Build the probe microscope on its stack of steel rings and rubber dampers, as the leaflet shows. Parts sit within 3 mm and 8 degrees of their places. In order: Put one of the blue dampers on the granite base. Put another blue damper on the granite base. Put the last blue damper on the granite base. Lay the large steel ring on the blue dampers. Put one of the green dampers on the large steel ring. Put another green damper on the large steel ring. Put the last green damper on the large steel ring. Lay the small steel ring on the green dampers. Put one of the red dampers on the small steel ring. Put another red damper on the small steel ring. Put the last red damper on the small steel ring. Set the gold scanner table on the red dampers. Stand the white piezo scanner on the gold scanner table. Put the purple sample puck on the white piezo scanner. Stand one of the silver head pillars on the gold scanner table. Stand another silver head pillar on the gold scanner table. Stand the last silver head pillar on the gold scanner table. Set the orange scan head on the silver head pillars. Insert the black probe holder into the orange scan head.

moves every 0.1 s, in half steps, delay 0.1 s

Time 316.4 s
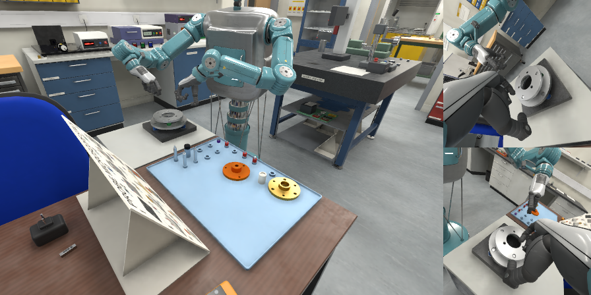C532 R422591508514597519576501435030t516516607i516578608m506544574e415564576 L464591477487597481588503453029t516484607i516423607m506457574e559560472

R485502520497512505500 L539504476506474499500
R485504522497512505500 L539504474506474499500
R485506522497512505500 L539508474508474499500
R485506524497512505500 L539508474508472499500
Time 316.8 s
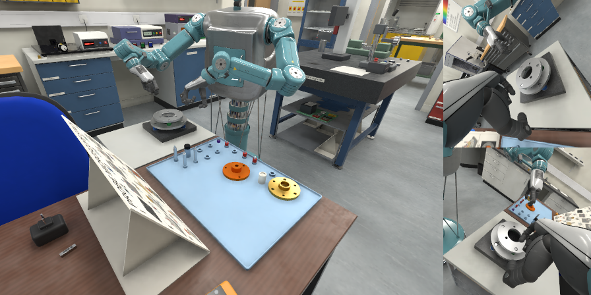C532 R418592512512598515569502428030t516516607i516578608m506544574e413567583 L472592472491598484596504471029t516484607i516423607m506457574e568561472

R488506526497512505500 L539508474506472499500
R490508526495512505500 L539510474506472499500
R487510524495512505500 L539510476506474499500
R487510524497512505500 L539512478506474499500
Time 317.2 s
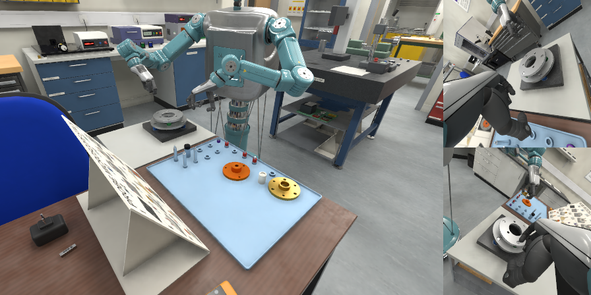C532 R416593517510599510563502422030t516516607i516578608m506544574e412570591 L481594467494599487599505491029t516484607i516423607m506457574e576562473

R489510524497512505500 L539512480506472499500
R492510526497512505500 L539512478508472499500
R493510523497512505500 L539514478508474499500
R491510524497510505500 L539516478506474499500
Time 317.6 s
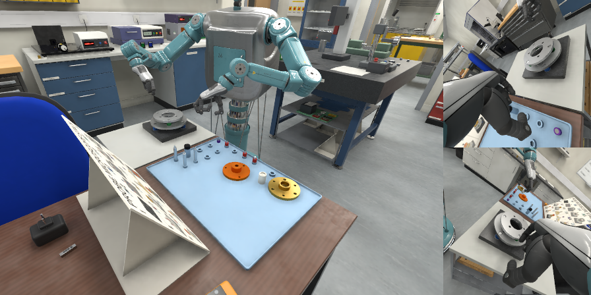C532 R414595522507599507555502417030t516516607i516578608m506544574e412572600 L489597462497600492599504511029t516484607i516423607m506457574e584562475

R493510521497510505500 L538516482506476497500
R493510521497510505500 L536514484506476497500
R495510521496510503500 L534514485506476499500
R495510519496510503500 L534514485504478499500
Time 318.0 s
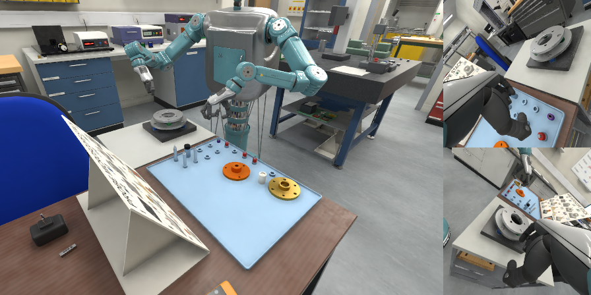C532 R412598527505600504549501413030t516516607i516578608m506544574e413574607 L497600459499600495596502529029t516484607i516423607m506457574e591562477

R497508519497510505500 L532514485504480499500
R497508519497508505500 L530514485504480499500
R496510517498508502500 L528514488504484499500
R496510515498508502500 L527512490504488499500
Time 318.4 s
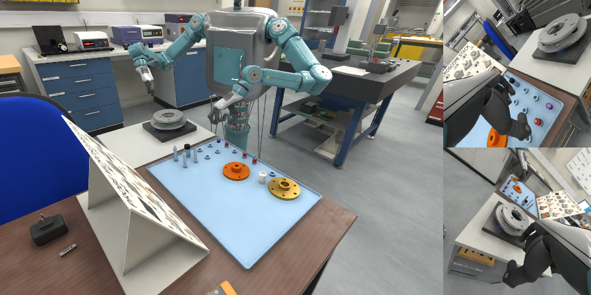C532 R411599531502600501543500410030t516516607i516578608m506544574e414575614 L504603456500600499590501543029t516484607i516423607m506457574e597561479

R496508513498506502500 L523510491
R498506510498506502500 L519510493
R499504506 L510508497
hold
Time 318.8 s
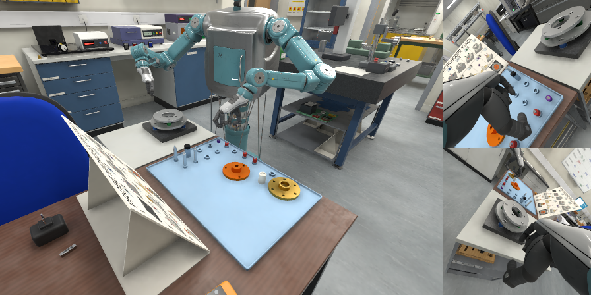C532 R410601533501600500538500408030t516516607i516578608m506544574e416575619 L508605454500600500589500546029t516484607i516423607m506457574e601560480

hold
L500500500
hold
Lt501500501i500499502m500500501
Lt502504508i500493510m500499511
Lt504513515i501482517m499490532
Lt498522515i505475514m499462547
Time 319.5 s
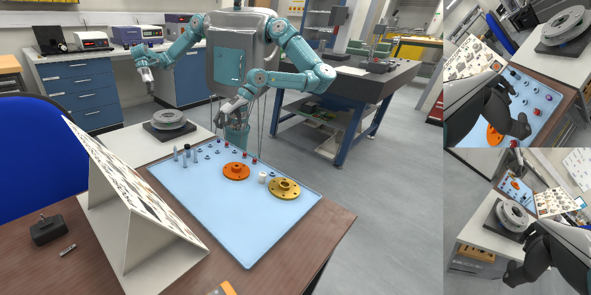C532 R410601533501600500538500408030t516516607i516578608m506544574e416575619 L508605454500600500589500546030t516484609i516421611m506457577e601560480

Lt498522509i506482507m501440539
Lt500516502i506494501m502446519
Lt500507500i504498499m501471503
Lt499504499m500489499
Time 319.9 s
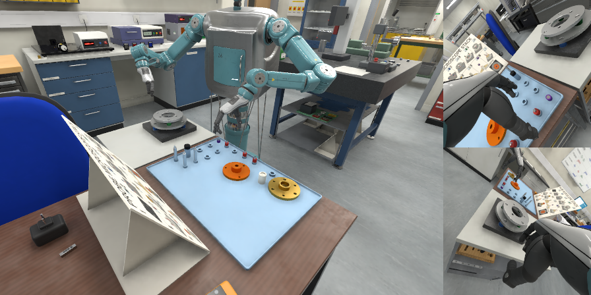C532 R410601533501600500539500408030t516516607i516578608m506544574e416575619 L508605454500600500589500546093t516508624i521396625m506405626e601560480

Li501497499
hold
hold
hold
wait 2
